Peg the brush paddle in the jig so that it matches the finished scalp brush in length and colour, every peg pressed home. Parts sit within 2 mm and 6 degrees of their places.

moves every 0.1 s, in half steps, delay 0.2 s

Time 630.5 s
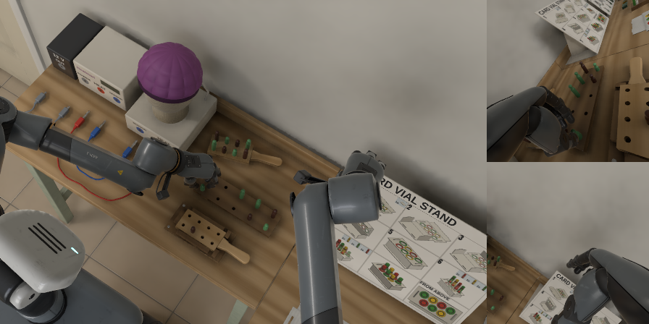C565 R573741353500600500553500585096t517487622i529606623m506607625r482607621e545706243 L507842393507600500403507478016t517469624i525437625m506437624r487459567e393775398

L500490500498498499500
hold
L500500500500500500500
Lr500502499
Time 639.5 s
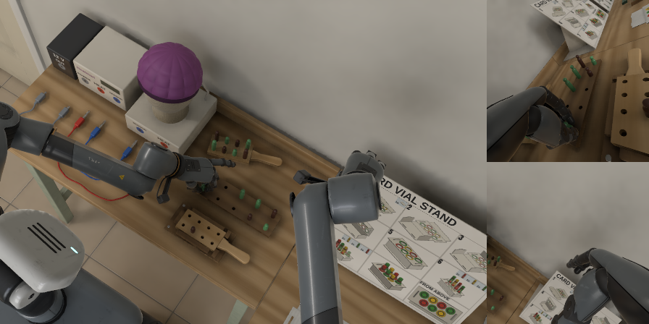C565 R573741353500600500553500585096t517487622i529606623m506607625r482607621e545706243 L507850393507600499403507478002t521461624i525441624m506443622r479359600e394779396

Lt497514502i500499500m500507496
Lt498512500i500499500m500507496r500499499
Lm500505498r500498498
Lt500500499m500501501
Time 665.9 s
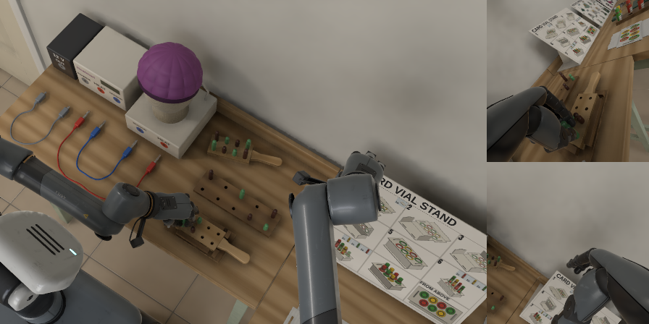C565 R573741352501600500553500585096t517487622i529606623m506607625r482607621e545706243 L495844366513599501404513473001t517461623i524444625m506443624r486458557e382786390

L502504501500500500500
L500502500
hold
hold
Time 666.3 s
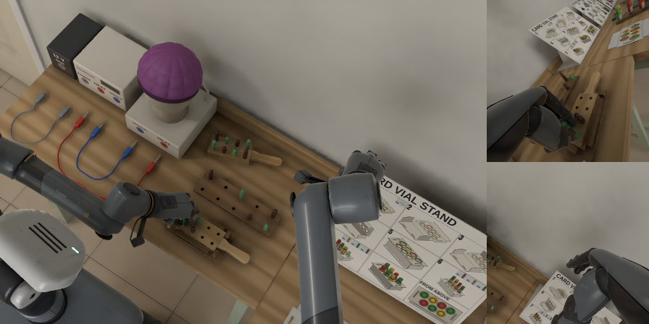C565 R573741353500600500553500585096t517487622i529606623m506607625r482607621e545706243 L495844367512599501404512473001t517461623i524444625m506443624r486458557e382786390

Lt502487495i499507497m500507497
Lt500499500i500501500m500501500
Lt500501500i500499500m500499500
Lt500501500i500498500m500498500
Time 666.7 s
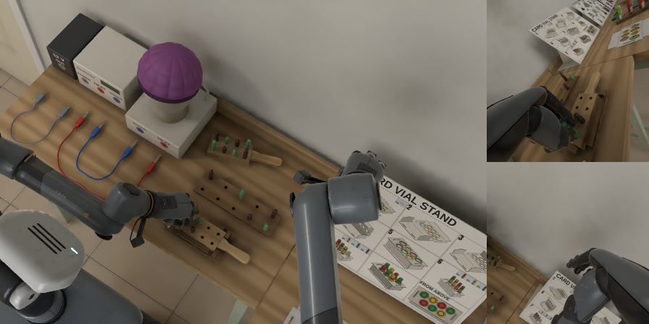C565 R573741352500600500553500585096t517487622i529606623m506607625r482607621e545706243 L495844367512599501404512473003t517463623i524444625m506443624r486458557e382786390

Lt500501500i500498500m500498500
Lt500502500i500497500m500498500
Lt500503500i500496500m500497500
L498500499
L498500499m500499500r500501502
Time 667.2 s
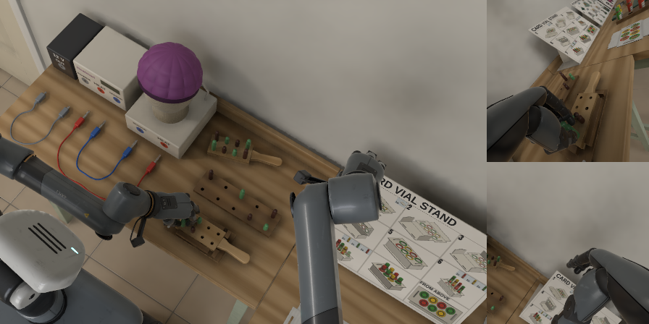C565 R573741352500600500553500585096t517487622i529606623m506607625r482607621e545706243 L495844367512599501404512473009t517465623i525440625m506440625r486458557e382786390

Lt500501500r500501505
L500494500t500501500r500501505
L500482500r500501506
L500470500t500501500r500501505
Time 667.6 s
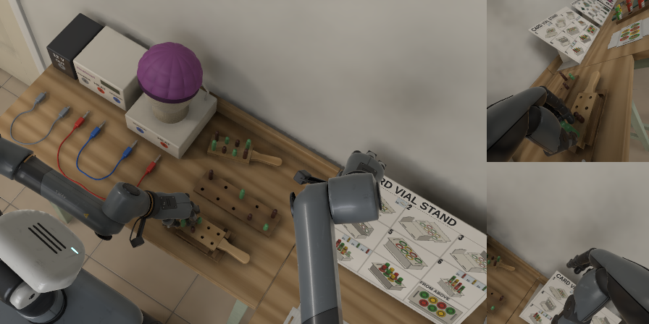C565 R573741352500600500553500585096t517487622i529606623m506607625r482607621e545706243 L495844367512599501404512473013t517467623i525438625m506438625r487459560e382786390

L500464500
L511460501
L534460505499500502500r500500501
L558470507
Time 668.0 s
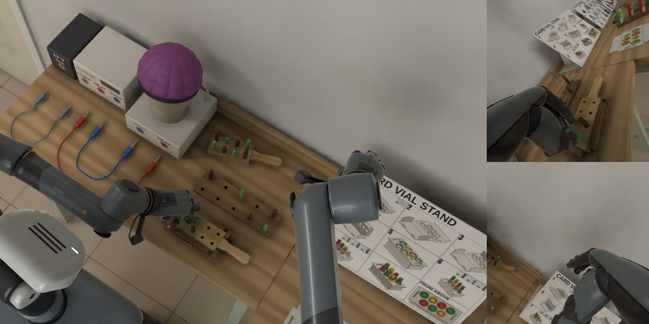C565 R573741353500600500553500585096t517487622i529606623m506607625r482607621e545706243 L495838367512599501404512473014t517468623i525438625m506438624r487460566e381784391

L577484510501498503500e580498516
L587494511501498503500
L590498510
L589498512499500502500
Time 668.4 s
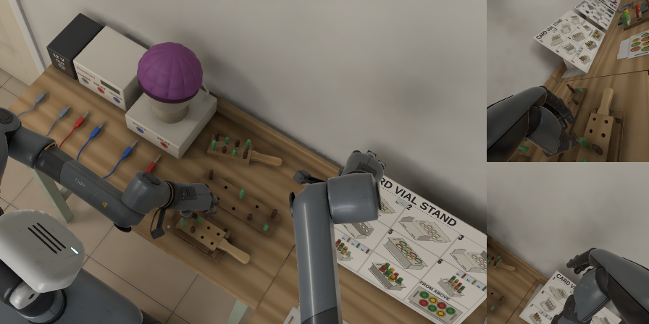C565 R573741353500600500553500585096t517487622i529606623m506607625r482607621e545706243 L509832369511599501404510472014t517468623i525438625m506438624r487460567e393783395

L587500511
L587500511500500500500
L589498512500500500500e581488485
L585498512502500501500
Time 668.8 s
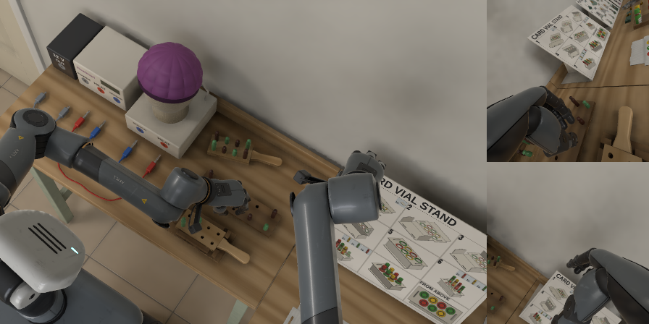C565 R573741353500600500553500585096t517487622i529606623m506607625r482607621e545706243 L528832371509600500404508472014t517468623i525438625m506438624r487460567e412783395

L577500510502500501500
L567504507500500500500
L555506507
L542510507
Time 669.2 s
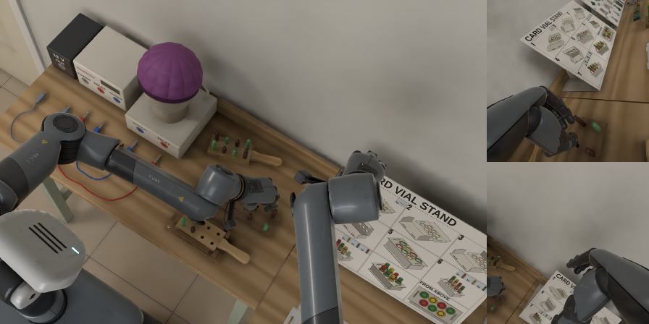C565 R573742353500600500553500585096t517487622i529606623m506607625r482607621e545706243 L546832374507600500404507473014t517468623i525438625m506438624r487460567e429780391

L529514505
L520518502500500500500
L508520502
L502516501
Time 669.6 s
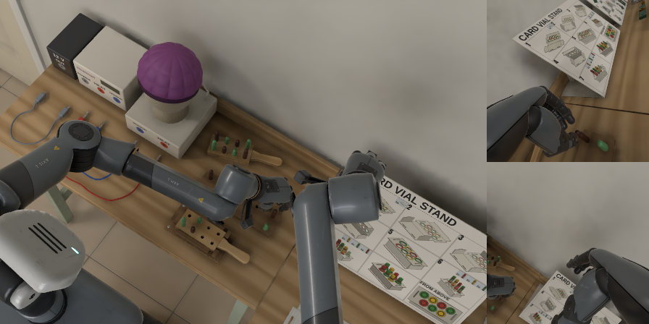C565 R573741353500600500553500585096t517487622i529606623m506607625r482607621e545706243 L554835375507600500404507473014t517468623i525438625m506438624r487460567e438780387

L500508500
hold
hold
hold
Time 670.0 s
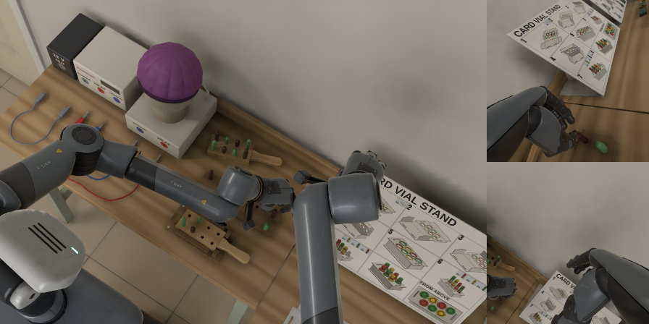C565 R573741353500600500553500585096t517487622i529606623m506607625r482607621e545706243 L555838375507600500404506473014t517468623i525438625m506438624r487460567e440781385

L498504499
L498508499501500498500
L500512500
L500512500
L500510500
L501510498
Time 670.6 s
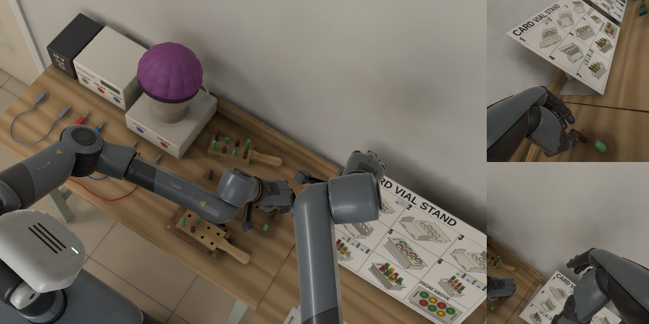C565 R573741353500600500553500585096t517487622i529606623m506607625r482607621e545706243 L555839375507600500404507473014t517468623i525438625m506438624r487460567e439782385

L501510498
L500510500
L499510502
L500512500
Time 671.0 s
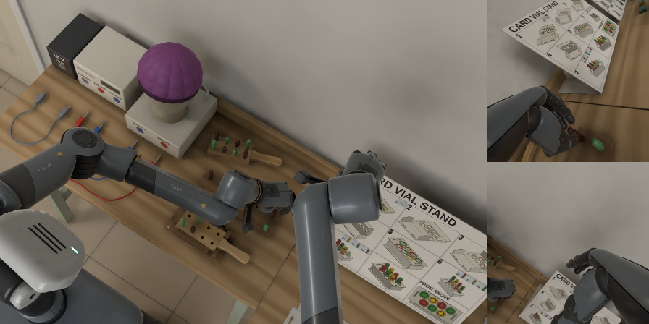C565 R573741353500600500553500585096t517487622i529606623m506607625r482607621e545706243 L555842375507600500404507473014t517468623i525438625m506438624r487460567e440783384

L498512499e503498499
L498510499
L499510502
L500510500
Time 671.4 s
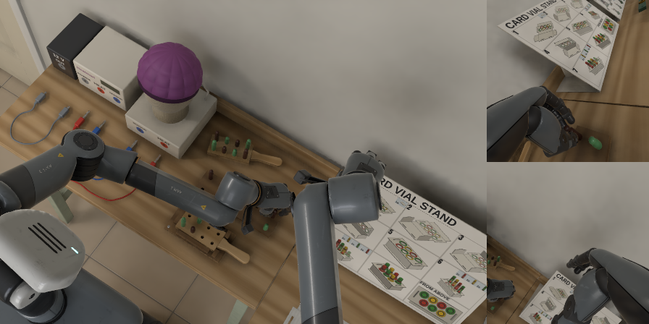C565 R573741353500600500553500585096t517487622i529606623m506607625r482607621e545706243 L555844375507600500404507473014t517468623i525438625m506438624r487460567e440784383

L500506500
hold
L500500500
hold
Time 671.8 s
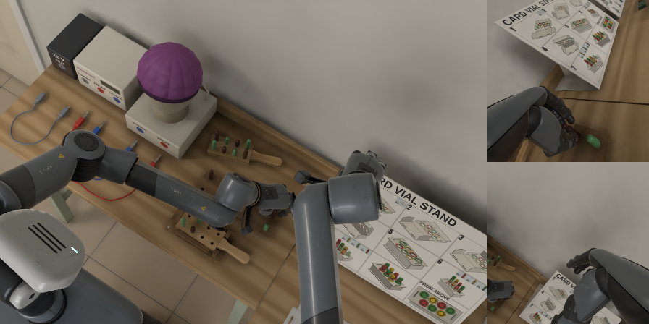C565 R573741353500600500553500585096t517487622i529606623m506607625r482607621e545706243 L555846375507600500404507473014t517468623i525438625m506438624r487460567e440784383

Lt500499500i500503500m500502500
Lt500496500i499506500m500505500
hold
Lt500496501i499506500m500505500
Lt500501500i500501499m500505500
Lt500499499i500503499m500501499
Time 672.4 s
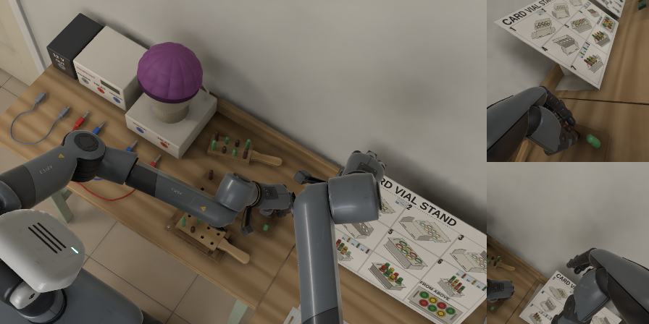C565 R573741353500600500553500585096t517487622i529606623m506607625r482607621e545706243 L555846375508600500404507473008t517466623i524442625m506442625r487460567e440784383

Lt501489497i500506498m500503498r500500499
Lt503479493i499510497m500506496r500500497
Lt503477491i499511495m500509495
L500498500i499512495m500510495r500500497
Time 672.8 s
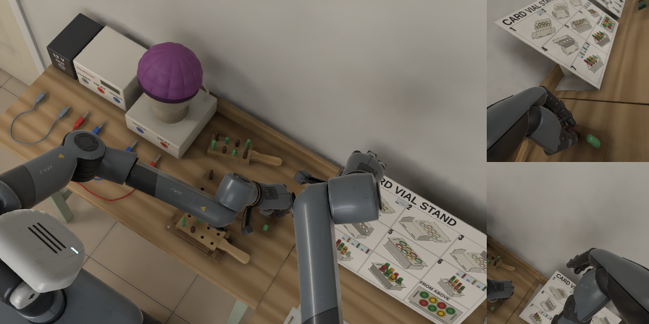C565 R573741353500600500553500585096t517487622i529606623m506607625r482607621e545706243 L555846375508600500404507473006t516466623i524444625m506444624r487460567e440784383

L500488500t503478491i499513495m500510495r500500497
L500476500m500511495r500500497
L500464500i499514495r500500497
L498456499t503477491r500500497
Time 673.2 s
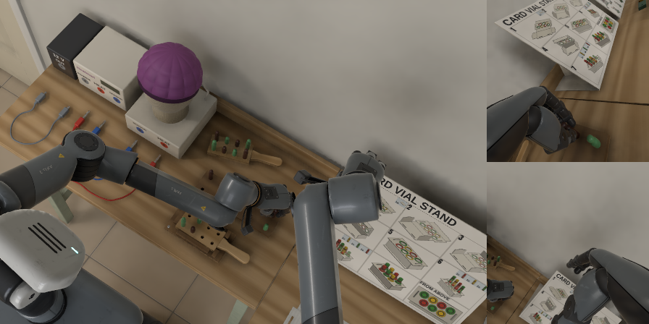C565 R573741353500600500553500585096t517487622i529606623m506607625r482607621e545706243 L555845375508600500404507473002t517463623i524444625m506444624r487460563e440784383

L488450498i499514494
L473450499t503476490m500511494r500499498
L445464500r500499498
L422482501e432498538
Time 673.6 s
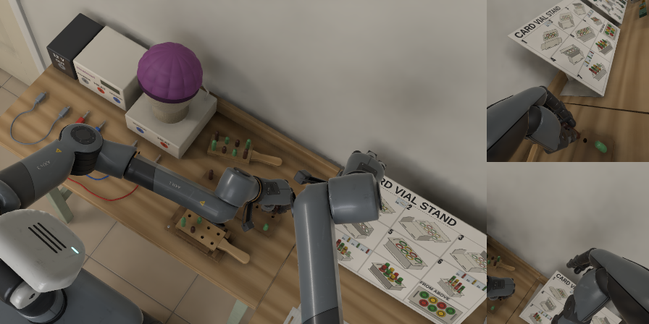C565 R573741352500600500553500585096t517487622i529606623m506607625r482607621e545706243 L554836375508600500404508473002t517463623i524444625m506445624r487460559e438781386

L409494500
L405500498r500498499
L407502499
L407502499
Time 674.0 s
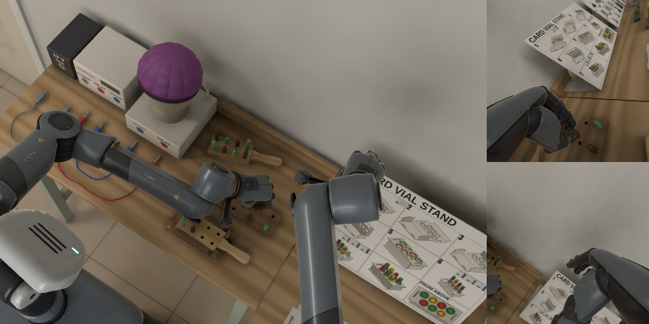C565 R573741353500600500553500585096t517487622i529606623m506607625r482607621e545706243 L539831374508600501404508472002t516463623i524445625m506445624r487459557e425780393

L408502498e416494516
L408502498
L414504499
L423506499
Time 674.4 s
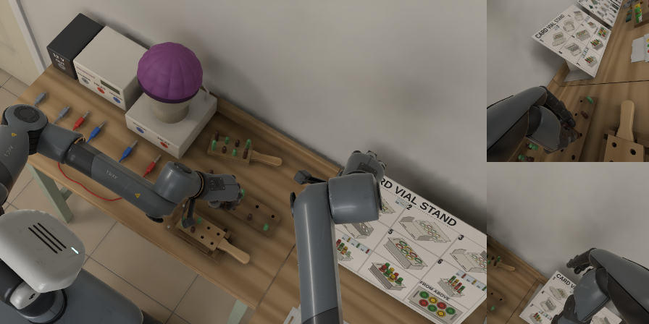C565 R573741353500600500553500585096t517487622i529606623m506607625r482607621e545706243 L519831374508600501404508472002t516463623i524445625m506445624r486457556e406781397

L439516499
L456524497
L476528498
L490530501
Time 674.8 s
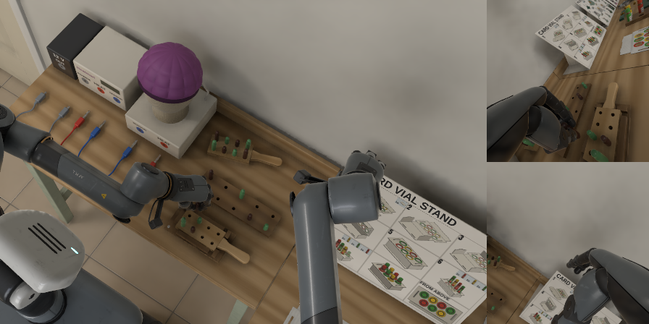C565 R573741353500600500553500585096t517487622i529606623m506607625r482607621e545706243 L502832373508600501404508472002t516463623i524445625m506445624r486457556e390780396

L497528501
L501522498
L501512498
hold
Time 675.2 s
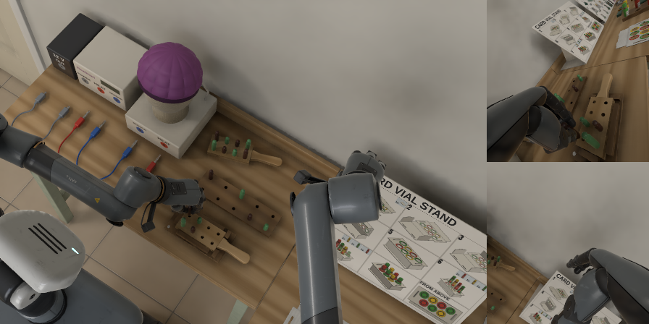C565 R573741353500600500553500585096t517487622i529606623m506607625r482607621e545706243 L499838373508600500404507473002t516463623i524445625m506445624r486457556e386782394

hold
L497502501
L497504501499500497500e492496498
L497506501499500493500
L497506501499500493500
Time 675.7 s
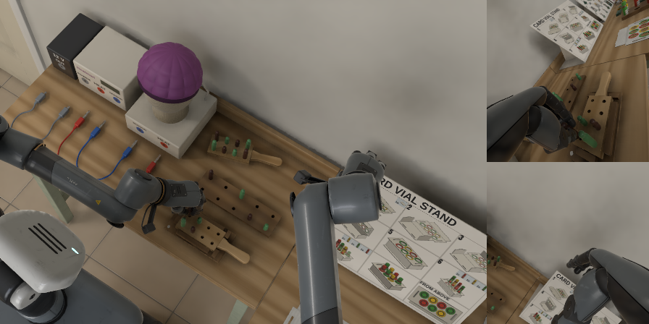C565 R573741353500600500553500585096t517487622i529606623m506607625r482607621e545706243 L499840373508600500404507473002t516463623i524445625m506445624r486457556e386783394

L498506499
L500506500
L502506501
L500506500
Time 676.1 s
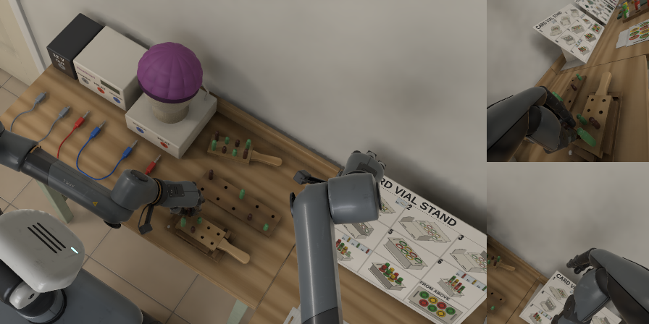C565 R573741352500600500553500585096t517487622i529606623m506607625r482607621e545706243 L499841373511599500404511473002t516463623i524445625m506445624r486457556e384784392

L500506500
L500508500
L500510500
L498512499
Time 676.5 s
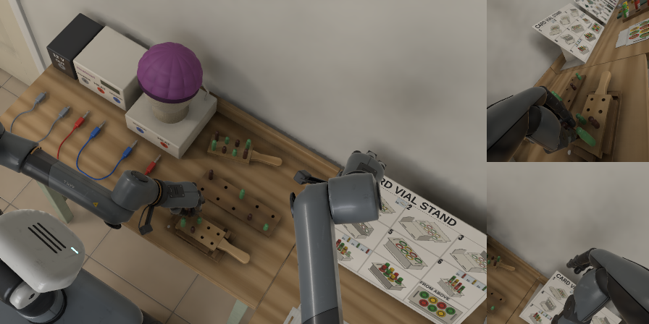C565 R573741352500600500553500585096t517487622i529606623m506607625r482607621e545706243 L499842373512599500404511473002t516463623i524445625m506445624r486457556e384784392

L498514499
L499514502
L499516502
L499518502
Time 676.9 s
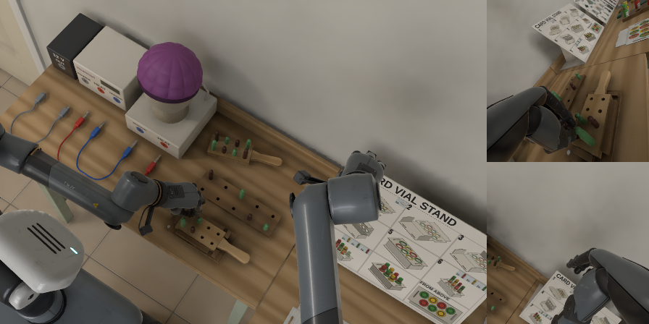C565 R573741352500600500553500585096t517487622i529606623m506607625r482607621e545706243 L499843373512599500404512473002t516463623i524445625m506445624r486457556e384785392

L499518502
L497518501
L497520501
L499522502
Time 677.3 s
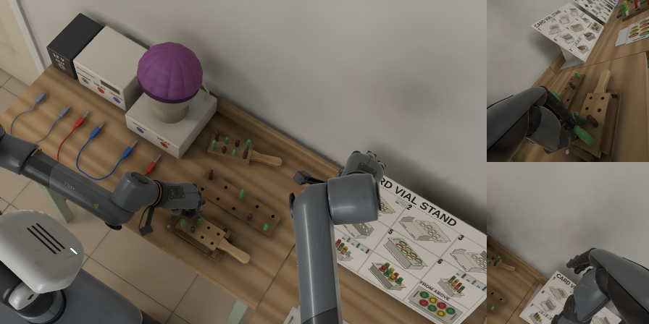C565 R573741352500600500553500585096t517487622i529606623m506607625r482607621e545706243 L499844373512599500404512473002t516463623i524445625m506445624r486457556e385785391

L502502501500500500500
L499500502499500502500
hold
hold
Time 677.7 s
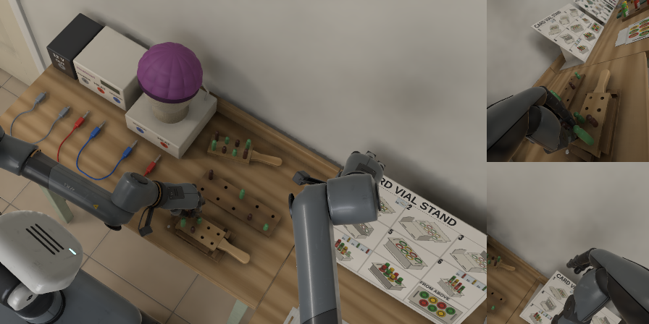C565 R573741352501600500553500585096t517487622i529606623m506607625r482607621e545706243 L499844373512599501404512473002t516463623i524445625m506444624r486457556e384786391

hold
hold
Lt503479491i499513495m500510495
Lt501490497i500506498m500505498
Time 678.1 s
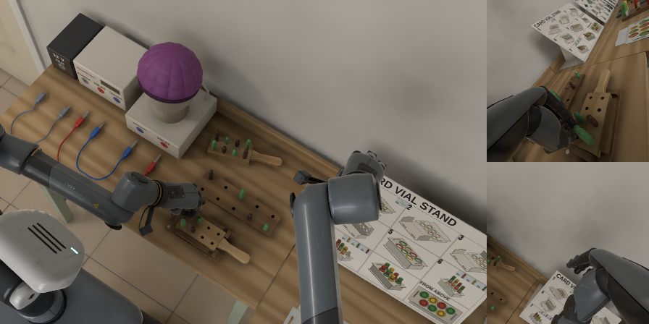C565 R573741352500600500553500585096t517487622i529606623m506607625r482607621e545706243 L499844373512599500404511473002t516463623i524445625m506444624r486457556e384785391

Lt500501500i500499500m500499500
hold
Lt500501500i500499500m500498500
Lt500502500i500498500m500498500
Lt500503500i500496500m500496500
Lt500504500m500496500
Lt500502500i500497500
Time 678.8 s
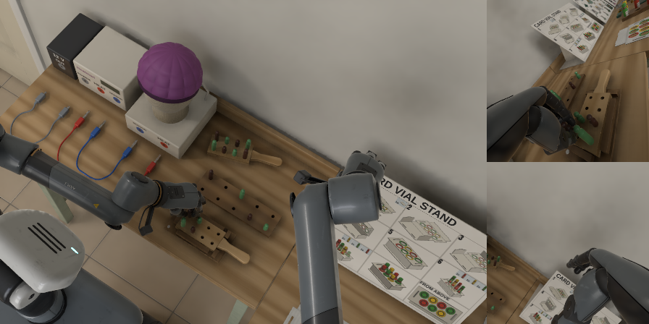C565 R573741352500600500553500585096t517487622i529606623m506607625r482607621e545706243 L499844373512599500404511473007t516465623i524442625m506442624r486457556e384785391

L498500499i500498500r500502504
Lr500501505
L500492500r500501505
L500480500r500501505
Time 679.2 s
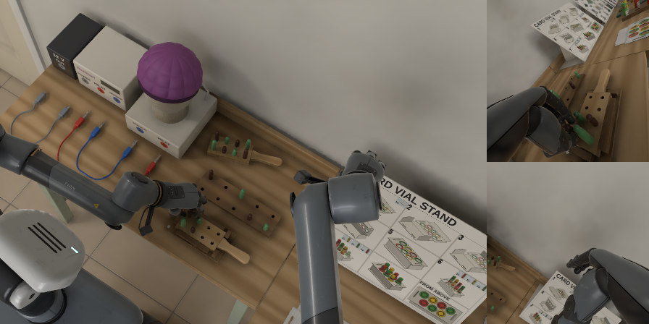C565 R573741353500600500553500585096t517487622i529606623m506607625r482607621e545706243 L499844373512599500404511473014t516468623i525438625m506438624r486457557e384786391

L500468500r500501505
L500462500r500501504
L515460497499498502500
L533462493
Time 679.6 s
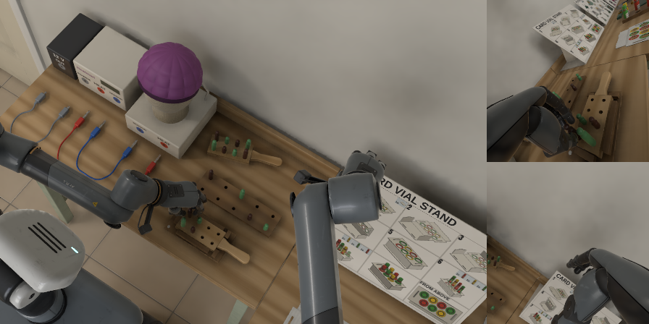C565 R573741353500600500553500585096t517487622i529606623m506607625r482607621e545706243 L499841373512599500404511473014t516469623i525438625m506438624r487459564e384784392

L555472491
L574486490501500503500e579502509
L584494489
L587498486
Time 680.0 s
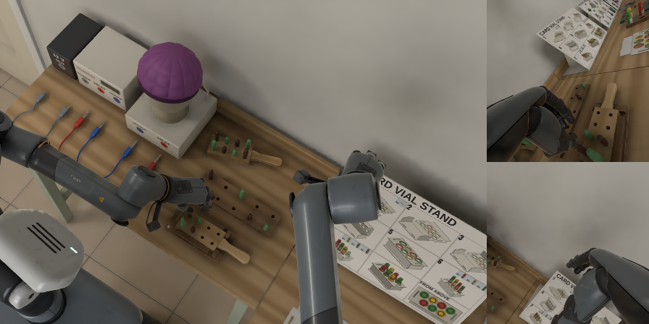C565 R573741353500600500553500585096t517487622i529606623m506607625r482607621e545706243 L506833372511599500405511472014t516469623i525438625m506438624r487460566e391783394

L585500487501500503500
L583500486
L585500487500500500500e585496482
L585500487500500500500
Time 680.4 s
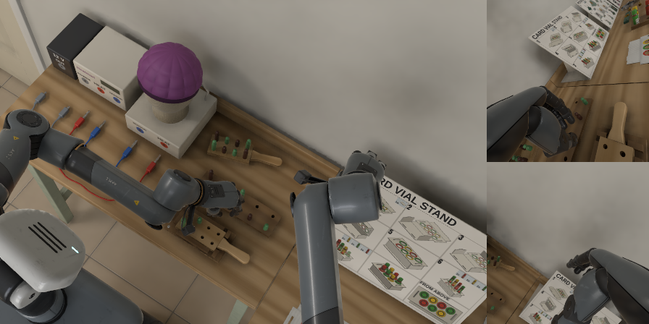C565 R573741353500600500553500585096t517487622i529606623m506607625r482607621e545706243 L524833370509600500404508472014t516468623i525438625m506438624r487460566e411784394

L576502489
L567508491500500500500
L549518493500500500500
L530530496
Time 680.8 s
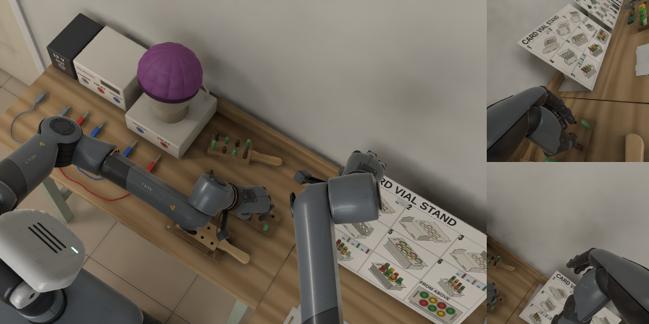C565 R573741353500600500553500585096t517487622i529606623m506607625r482607621e545706243 L542833367507600500404507472014t516468623i525438625m506438624r487460566e429783390

L513534500
L503530499
L500524500
L499520502500500500500
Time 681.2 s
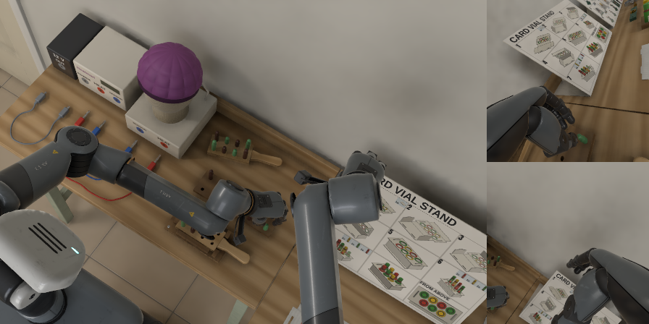C565 R573741352500600500553500585096t517487622i529606623m506607625r482607621e545706243 L550838367507600500404506472014t516468623i525438625m506438624r487460566e436784385

L500514500
L500506500
hold
hold
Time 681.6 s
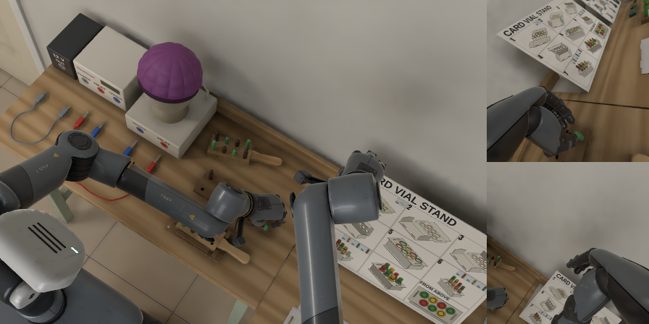C565 R573741353500600500553500585096t517487622i529606623m506607625r482607621e545706243 L550843367507600500404506472014t516468623i525438625m506438624r487460566e436786384

hold
L498502499
L496508498501500498500
L498510499
L498512499
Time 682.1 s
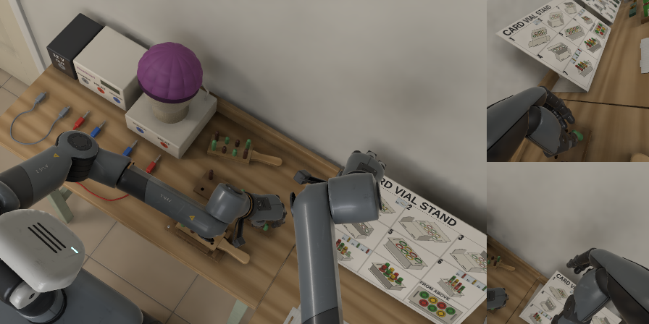C565 R573741353500600500553500585096t517487622i529606623m506607625r482607621e545706243 L550843367507600500404507472014t516468623i525438625m506438624r487460566e436786384

L500512500
L500510500
L500508500e502498501
L500510500
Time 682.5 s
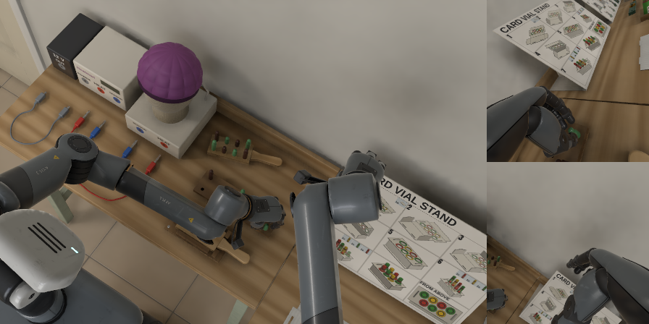C565 R573741353500600500553500585096t517487622i529606623m506607625r482607621e545706243 L550846367507600500404507472014t516468623i525438625m506438624r487460566e436788383

L499510502
L500512500
L500512500
L500510500
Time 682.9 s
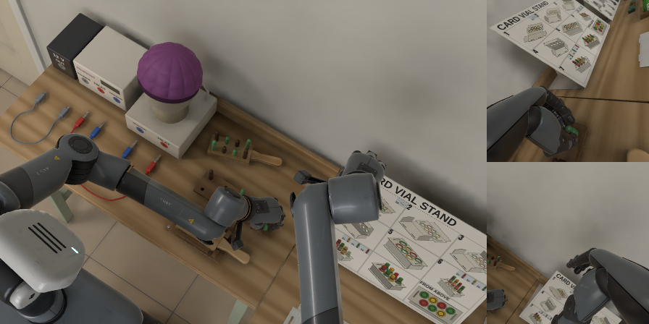C565 R573741353500600500553500585096t517487622i529606623m506607625r482607621e545706243 L549848367507600500404507472014t516468623i525438625m506438624r487460566e436788383

L500506500
hold
hold
Li500503499m500501500
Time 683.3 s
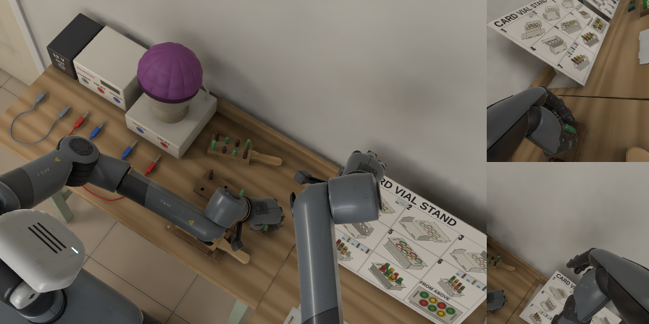C565 R573741353500600500553500585096t517487622i529606623m506607625r482607621e545706243 L550850367507600500404507472014t516468623i525438625m506438624r487460566e436789382

Lt501496500i499507499m500504500
Lm500504500
Lm500505500
Lt500502500i500499500m500505500
Lm500505500
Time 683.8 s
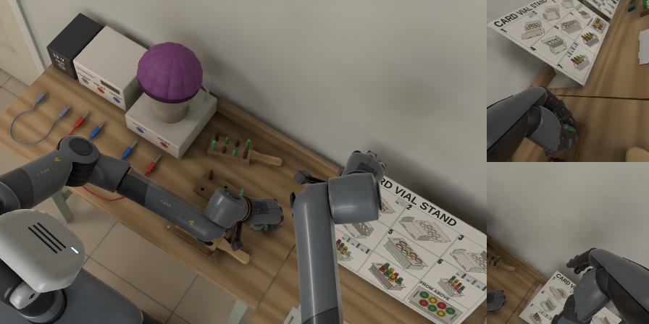C565 R573741353500600500553500585096t517487622i529606623m506607625r482607621e545706243 L550850367508600500404507472008t517466623i524443625m506442624r487460566e436789382

Lt500498500i500501500m500500499
Lt501488497i500506498m500503497r500500499
Lt501485496i499507498m500505497r500500497
Li499507498
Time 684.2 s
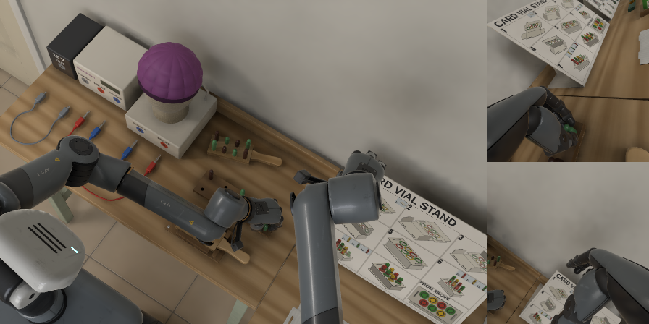C565 R573741353500600500553500585096t517487622i529606623m506607625r482607621e545706243 L550850367508600500404507472007t517467624i524443625m506445624r487460566e436789382

Lt502485495i499509497m500507497r500500497
Lt502484494i499510496r500500497
L500492500t502482494i499511496m500508497
L498480499r500500497
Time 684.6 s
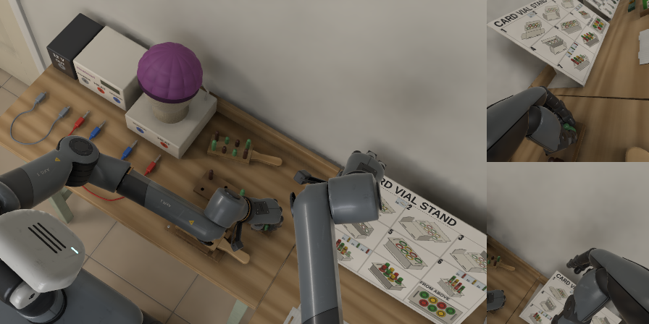C565 R573741353500600500553500585096t517487622i529606623m506607625r482607621e545706243 L550850367508600500404507472003t517464623i524443625m506446624r487460563e436789382

L498466499t503482493m500508496
L498458499t503481493r500499497
L480458498i499512496
L455464494i499512495m500509495r500499498e466488529
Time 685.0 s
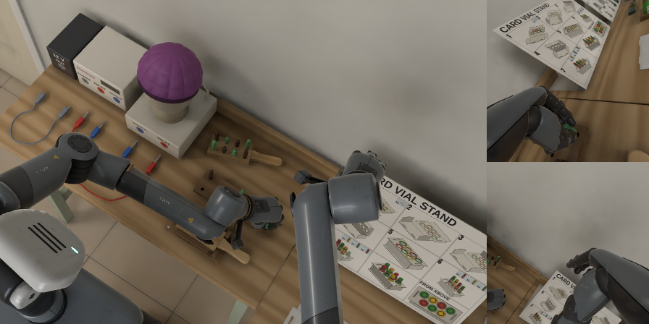C565 R573741353500600500553500585096t517487622i529606623m506607625r482607621e545706243 L549845366508600500404507472003t517464623i524444625m506446624r487459559e436788383

L434476491t503480492i499513495r500499499
L418490487t503477491i499514494m500510495r500499499
L408500484t503477490
L408502484
